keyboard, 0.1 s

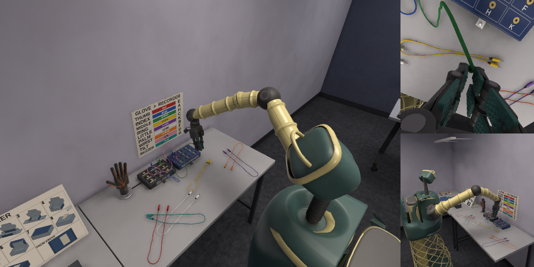R 19 961 1209, 19 97 -12, 54 0 84, 11. Base. Camera 1152, 2 58 82, 100 -3 0

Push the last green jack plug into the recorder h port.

> a15 f3 w13 i2 j4 x5
